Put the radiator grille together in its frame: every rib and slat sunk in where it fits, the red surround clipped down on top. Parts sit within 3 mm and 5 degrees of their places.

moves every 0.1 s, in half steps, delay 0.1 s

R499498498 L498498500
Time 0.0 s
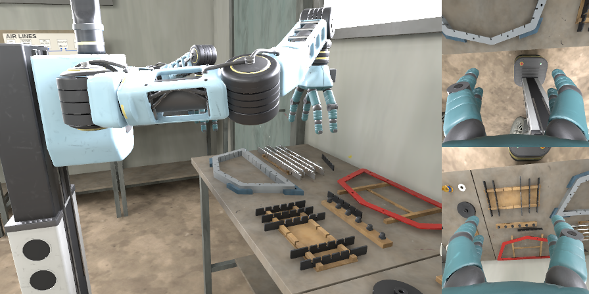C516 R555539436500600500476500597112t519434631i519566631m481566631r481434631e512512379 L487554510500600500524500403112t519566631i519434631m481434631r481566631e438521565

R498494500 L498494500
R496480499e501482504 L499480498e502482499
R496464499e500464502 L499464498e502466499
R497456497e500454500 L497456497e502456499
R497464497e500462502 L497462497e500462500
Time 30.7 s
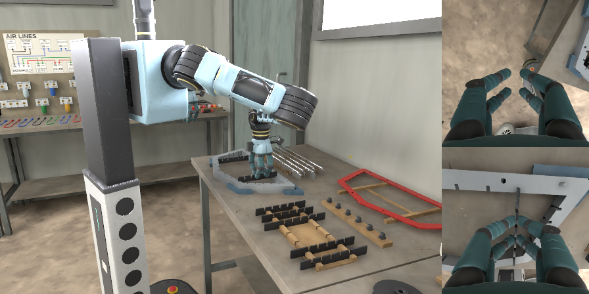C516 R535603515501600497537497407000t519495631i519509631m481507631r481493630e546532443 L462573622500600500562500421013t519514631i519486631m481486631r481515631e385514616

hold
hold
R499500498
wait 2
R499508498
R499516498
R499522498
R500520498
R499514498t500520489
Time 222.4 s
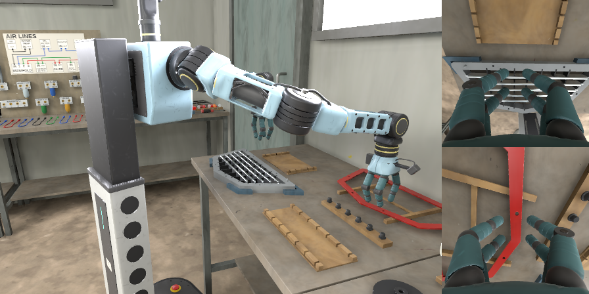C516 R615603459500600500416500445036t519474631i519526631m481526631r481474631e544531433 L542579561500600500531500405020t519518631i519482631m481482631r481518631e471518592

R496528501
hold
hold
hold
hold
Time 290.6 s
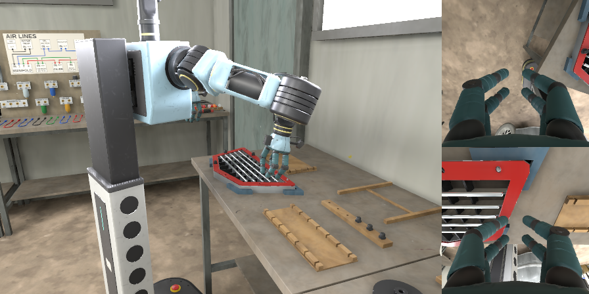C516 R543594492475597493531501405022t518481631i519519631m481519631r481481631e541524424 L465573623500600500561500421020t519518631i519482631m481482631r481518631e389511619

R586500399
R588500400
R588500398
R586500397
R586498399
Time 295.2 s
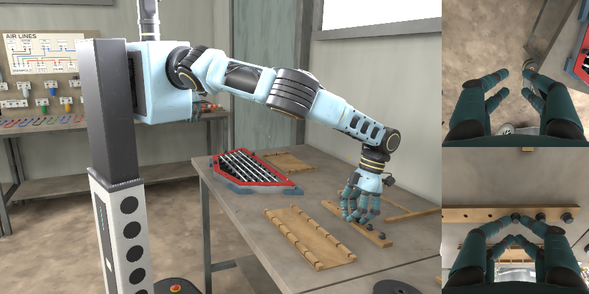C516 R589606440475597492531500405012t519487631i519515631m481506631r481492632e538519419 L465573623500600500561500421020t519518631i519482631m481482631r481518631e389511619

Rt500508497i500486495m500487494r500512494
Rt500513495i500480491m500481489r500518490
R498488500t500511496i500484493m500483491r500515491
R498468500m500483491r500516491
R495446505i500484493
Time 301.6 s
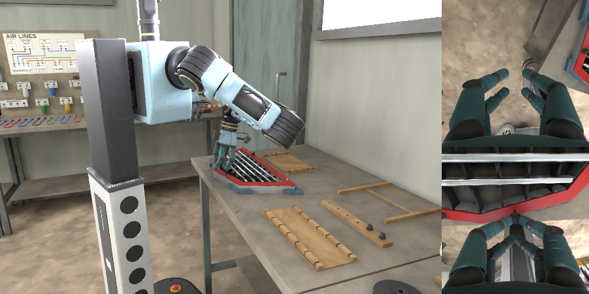C516 R500597520478596485531493405006t518489630i519512631m481504631r481494631e542548459 L465573623500600500561500421020t519518631i519482631m481482631r481518631e389511619

R495508495
R497506497
hold
hold
hold
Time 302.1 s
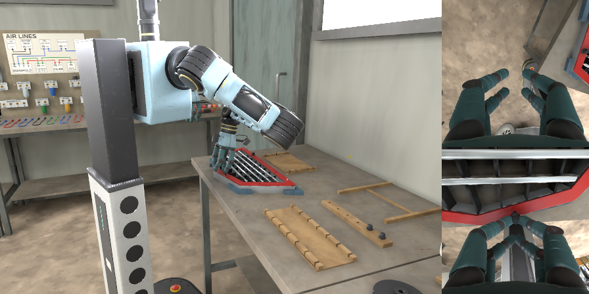C516 R499599520478596484531492405006t518489630i519512631m481504631r481494631e542548459 L465573623500600500561500421020t519518631i519482631m481482631r481518631e389511619

R500506498
R503514497
hold
R501506496
hold
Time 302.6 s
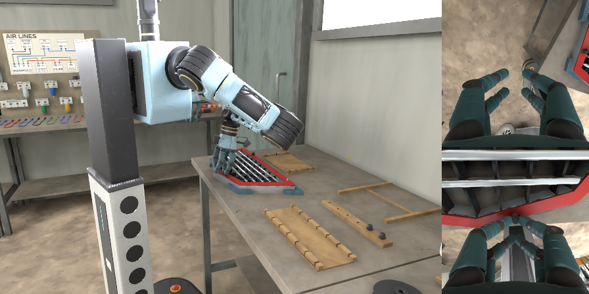C516 R499601520478596484531492405006t518489630i519512631m481504631r481494631e541549458 L465573623500600500561500421020t519518631i519482631m481482631r481518631e389511619

hold
hold
Rt500505498i500490496m500491496r500509496
Rt500501500i500499500m500499500r500501500
Rt500498500i500502500m500502500r500499500
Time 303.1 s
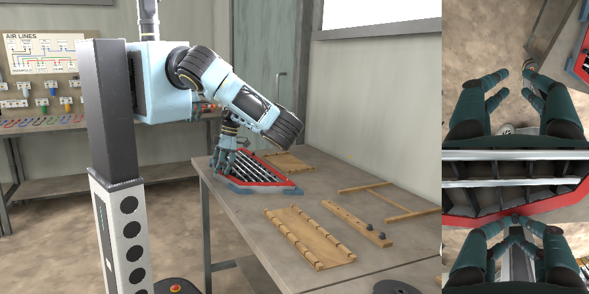C516 R499601520478596485531492405007t518488630i519512631m481504631r481493631e541549458 L465573623500600500561500421020t519518631i519482631m481482631r481518631e389511619

Rt500496499i500504499m500503499r500497499
Rt500492500i500507499m500512499r500490499
Rt500492501i500507500m500512500r500490500
Rt500497501i500503500
Rt500499501
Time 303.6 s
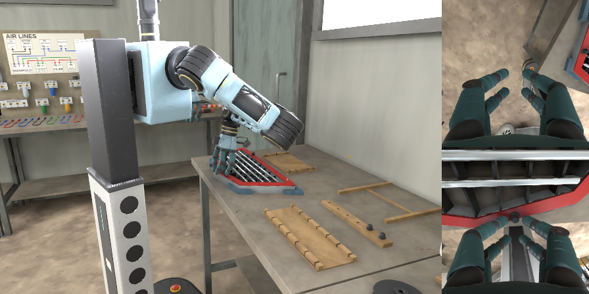C516 R499601520478596485531492405022t518481630i519519631m481516631r481484631e541549458 L465573623500600500561500421020t519518631i519482631m481482631r481518631e389511619

R500492498
R500478498m500501500r500499500
R502472490
R508478475
R511494470
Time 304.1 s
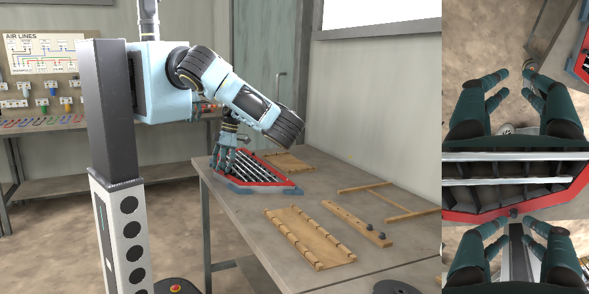C516 R500598519478596485531492405023t518481631i519519631m481519631r481481631e542548458 L465573623500600500561500421020t519518631i519482631m481482631r481518631e389511619

R510508478
R505512489
R501508494
R498502500
R496494507
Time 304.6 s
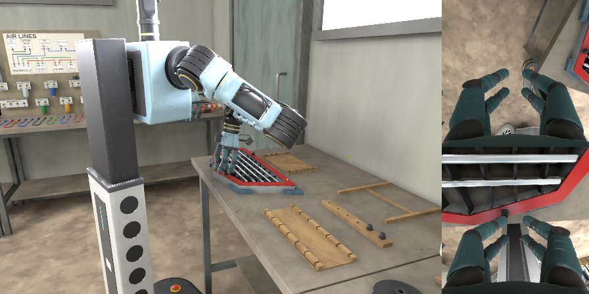C516 R501598516478596485531493405023t518480631i519519631m481519631r481481631e543546454 L465573623500600500561500421020t519518631i519482631m481482631r481518631e389511619

R492494515
R491502520
R489514518
R494524509
R498522501
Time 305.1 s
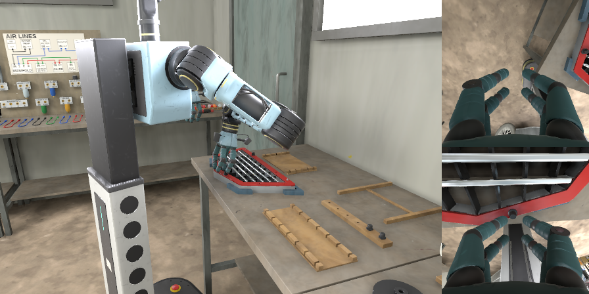C516 R500599520478596484531492405023t518481631i519519631m481519631r481481631e542548458 L465573623500600500561500421020t519518631i519482631m481482631r481518631e389511619

R500514498
hold
hold
Rt500504500i500496500m500495500r500505500
hold
Rm500495500
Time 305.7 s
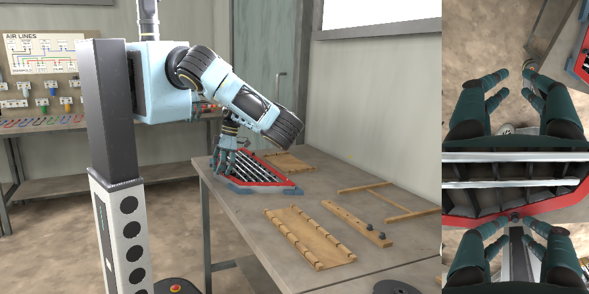C516 R500601520478596485531492405020t518482631i519519631m481518631r481482631e542549458 L465573623500600500561500421020t519518631i519482631m481482631r481518631e389511619

Rt500504500i500496500m500495500r500505500
Rm500495500r500505500
Rt500504500i500496500m500495500r500505500
Rt500504500i500496500m500495500r500505500
Rt500499500i500501500m500495500r500505500
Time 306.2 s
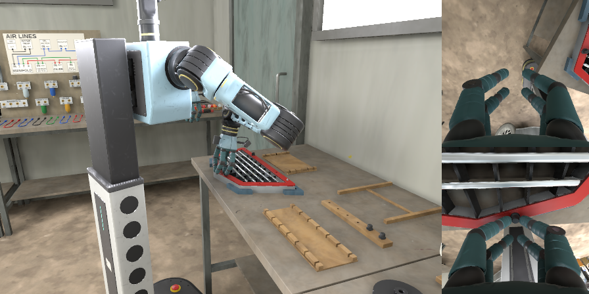C516 R500601520478596485531492405010t518487631i519514631m481510631r481489631e542549458 L465573623500600500561500421020t519518631i519482631m481482631r481518631e389511619

R499502496m500495500r500505500
Rt500502500i500496499m500497499r500502499
Rt500505499i500490497m500493496r500507496
hold
Rt500505498
R499500496
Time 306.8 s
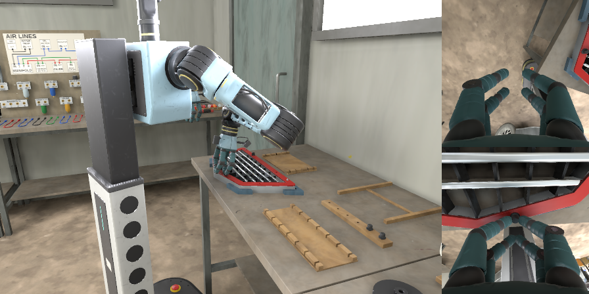C516 R500601520478596485531492405008t518488630i519512631m481506630r481494630e542549458 L465573623500600500561500421020t519518631i519482631m481482631r481518631e389511619

R499498498
hold
R500498498
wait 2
Rt500503500i500496499m500497499r500503499
Rt500501500i500501500m500500501r500500501
Rt500498500i500502500m500502500r500498500
Rt500496500i500504500m500504500r500496500
Rt500493500i500507500m500511500r500490500
Ri500505500r500490500
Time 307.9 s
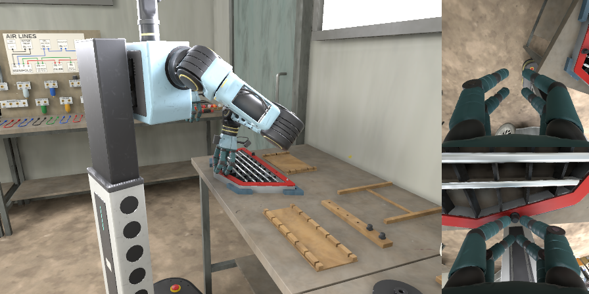C516 R500601520478596485531492405014t518485631i519515631m481509631r481491631e542549458 L465573623500600500561500421020t519518631i519482631m481482631r481518631e389511619

Rm500508500
Rt500498500r500496500
R501486496t501498500
R504466491
R523456475t500501500
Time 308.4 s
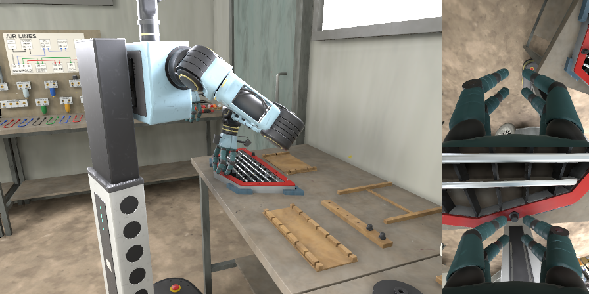C516 R500600520478596485531492405024t519479631i519519631m481519631r481482631e542548458 L465573623500600500561500421020t519518631i519482631m481482631r481518631e389511619

R550468446
R574484423502500500500
R585494411
R590498409502500500500
R590500409
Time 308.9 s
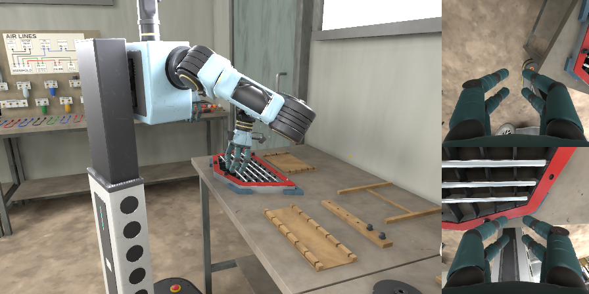C516 R512594508478596486531494405023t518481631i519519631m481519631r481481631e544539442 L465573623500600500561500421020t519518631i519482631m481482631r481518631e389511619

R589500410502500500500
R589500410
R589500410
R590500409500498500500
R589498410502498500500
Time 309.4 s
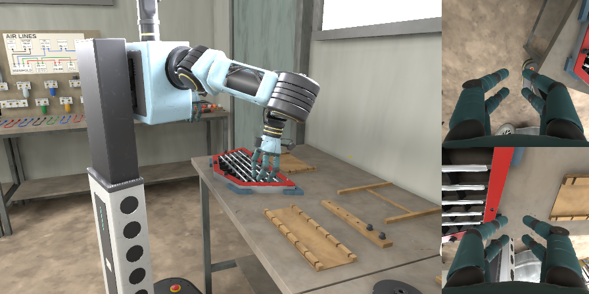C516 R535594486477596488531495405022t518481631i519519631m481519631r481481631e540522421 L465573623500600500561500421020t519518631i519482631m481482631r481518631e389511619

R589498410
R588500410
R588500410500500500500
R589500410502500499500
R589498410
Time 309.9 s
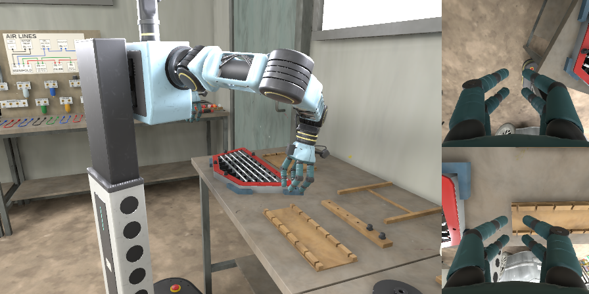C516 R554594468476596489532497405022t518481631i519519631m481519631r481481631e534510412 L465573623500600500561500421020t519518631i519482631m481482631r481518631e389511619

R589498410502500499500
R588498410
R587500412
R587500412500500500500
R584502415
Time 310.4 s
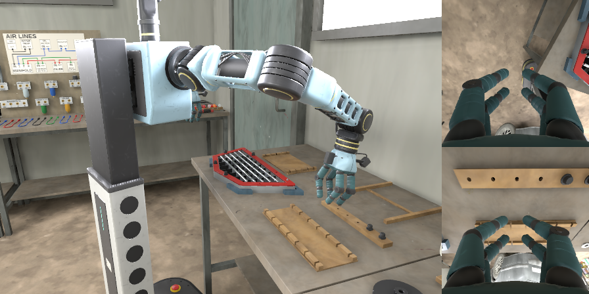C516 R577594445475597491531499405022t518481631i519519631m481519631r481481631e532508411 L465573623500600500561500421020t519518631i519482631m481482631r481518631e389511619

R579506420500500498500
R563512435500500498500
R541522456
R522522477
R508514492
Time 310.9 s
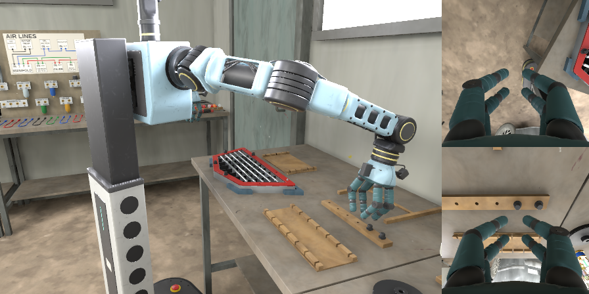C516 R592597430475596493531501405022t518481631i519519631m481519631r481481631e537515416 L466573623500600500561500421020t519518631i519482631m481482631r481518631e389511619

hold
hold
hold
hold
hold
hold
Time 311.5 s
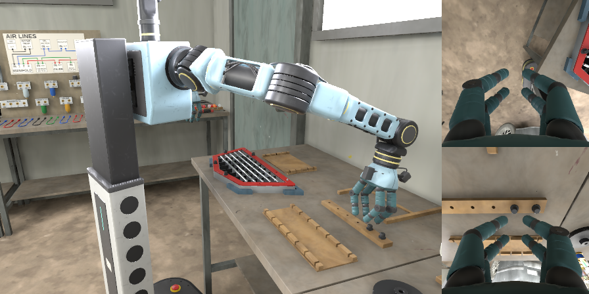C516 R593598430475597492531500405022t518481631i519519631m481519631r481481631e537516417 L465573623500600500561500421020t519518631i519482631m481482631r481518631e389511619

R498498501
hold
R498498501
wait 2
R496516501
R496532501
R496538501
R498534500
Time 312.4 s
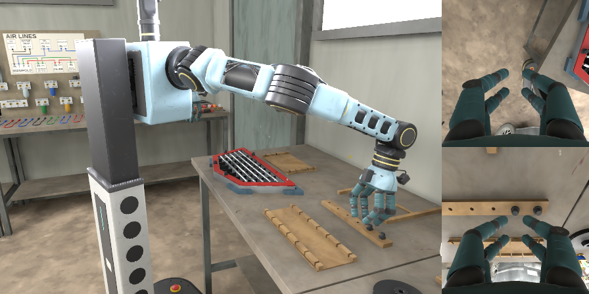C516 R592601430475597492531500405022t518481631i519519631m481519631r481481631e538518418 L465573623500600500561500421020t519518631i519482631m481482631r481518631e389511619

R498522500
hold
hold
hold
Rt500505500i500495500m500495500r500505500
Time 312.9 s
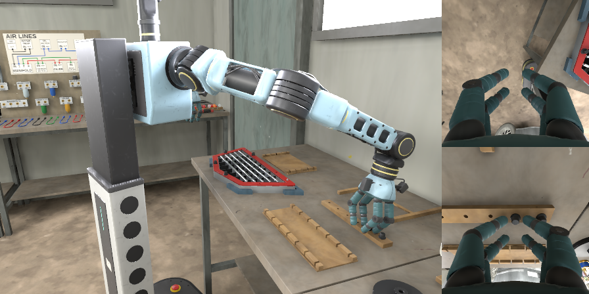C516 R592606430475597492531500405022t518481631i519519631m481519631r481481631e538520419 L465573623500600500561500421020t519518631i519482631m481482631r481518631e389511619

hold
Rt500505500i500495500m500495500r500505500
Rt500505500i500495500m500495500r500505500
Rt500505500i500495500m500495500r500505500
Rt500499500i500499500m500495500r500505500
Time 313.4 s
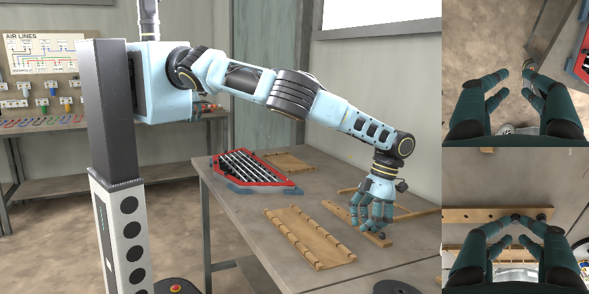C516 R592606430475597492531500405011t518487631i519514632m481512631r481488631e538520419 L465573623500600500561500421020t519518631i519482631m481482631r481518631e389511619

Rt500499500m500495500r500505500
Rm500495500r500505500
Rt500501500i500498499m500497500r500503500
Rt500506498i500491497m500494497r500506497
R498496500t500507497i500490496m500493496r500507496
R498478500t500507497i500489496m500492496r500507496
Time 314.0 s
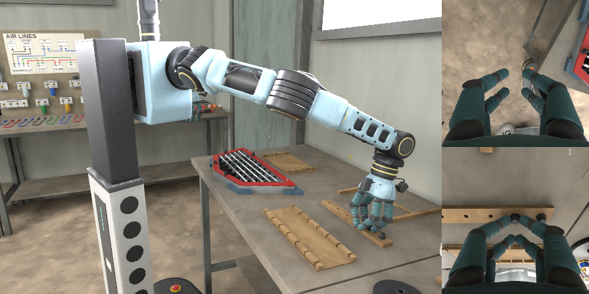C516 R592606430475597492531500405010t518487631i519513631m481507631r481493631e538520419 L465573623500600500561500421020t519518631i519482631m481482631r481518631e389511619

R498458501i500489496r500508496
R494438507m500492496
R487430520t500507498i500488496
R473446551t500508497i500487494m500490495r500510495
R458470582t500509496i500485493m500488494r500512494
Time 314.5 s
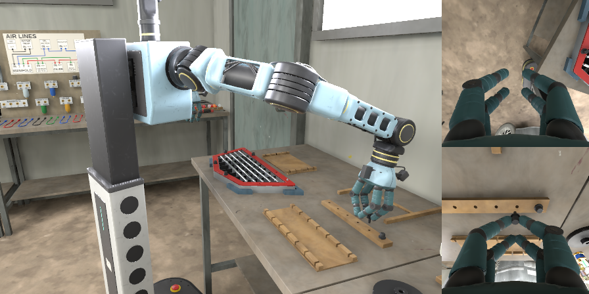C516 R592596431476597492531500405008t518488631i519512631m481506630r481494630e537515416 L465573623500600500561500421020t519518631i519482631m481482631r481518631e389511619

R449490603t500511495i500483492m500486493r500514493
R445496610t500512495i500482492m500485492r500515492
R444498614i500480491m500484491r500516491
R444498614t500512495i500480490m500483491r500517491
R444500614
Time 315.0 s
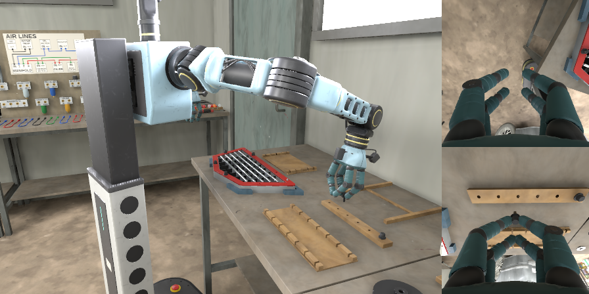C516 R581592453476597491531499405007t518489630i519512631m481505630r481495630e536514415 L465573623500600500561500421020t519518631i519482631m481482631r481518631e389511619

R444500612e522526530
R444500612
R446498613
R444498612
R444498612
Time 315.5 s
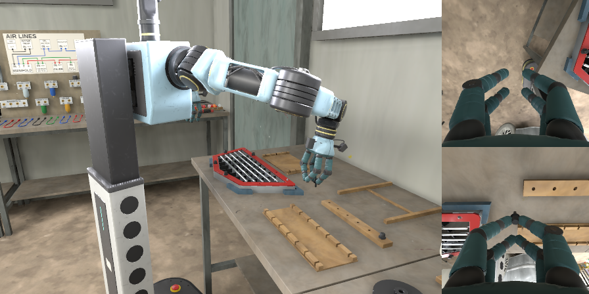C516 R569593479476597491531499405007t518489630i519512631m481505630r481495630e541520422 L465573623500600500561500421020t519518631i519482631m481482631r481518631e389511619

R444498612
R445500610
R444498612
R447500611
R449500603
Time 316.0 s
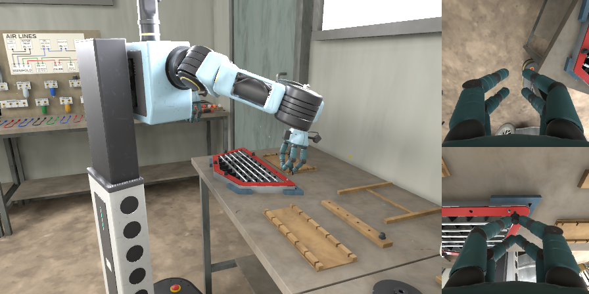C516 R556593505475597491531499405007t518489630i519512631m481505630r481495630e546530438 L465573623500600500561500421020t519518631i519482631m481482631r481518631e389511619

R456504590
R469514562
R481522535
R490520514
hold
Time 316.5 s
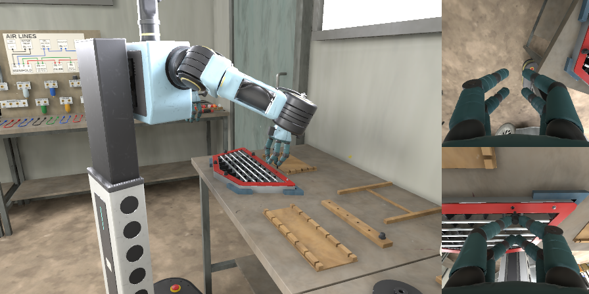C516 R548595524475596491531499405007t518489630i519512631m481505630r481495630e548537453 L465573623500600500561500421020t519518631i519482631m481482631r481518631e389511619

hold
hold
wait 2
R499500496
hold
hold
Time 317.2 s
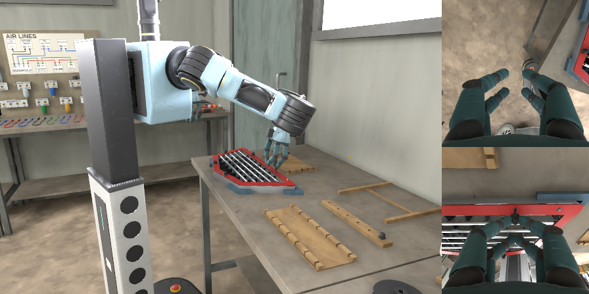C516 R547596524475597492531500405007t518489630i519512631m481505630r481495630e548537453 L465573623500600500561500421020t519518631i519482631m481482631r481518631e389511619

R500498498
hold
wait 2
R500504500498500500500
R501508502494500499500
R500510502
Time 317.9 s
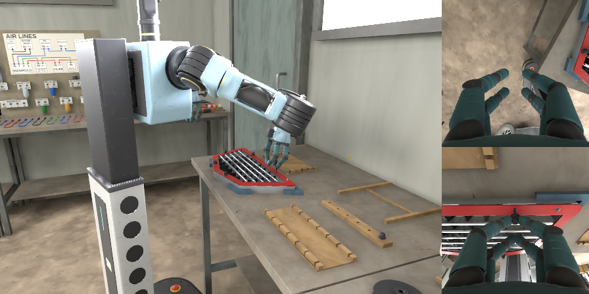C516 R547596524475597491531499405007t518489630i519512631m481505630r481495630e548537453 L465573623500600500561500421020t519518631i519482631m481482631r481518631e389511619

R498510500
R495510497
R495510495
hold
hold
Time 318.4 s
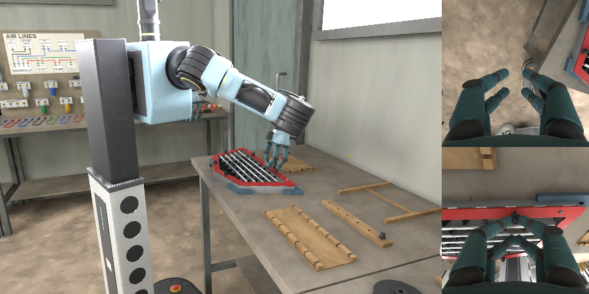C516 R547599524476596489531497405007t518489630i519512631m481505630r481495630e548538455 L465573623500600500561500421020t519518631i519482631m481482631r481518631e389511619

R498500500
hold
hold
R500506498
R500514498
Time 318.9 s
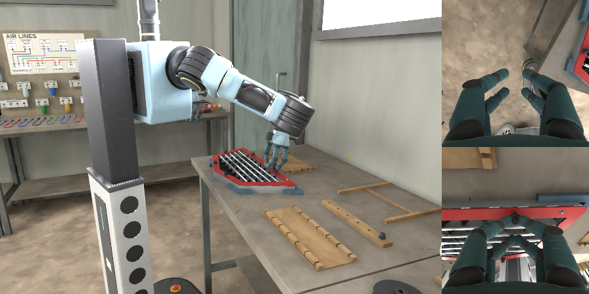C516 R547599524476596489531497405007t518489630i519512631m481505630r481495630e547539455 L465573623500600500561500421020t519518631i519482631m481482631r481518631e389511619

R500514498
hold
hold
hold
Rt500506498i500489496m500491496r500509496
Rt500501500i500501500m500499500r500499500
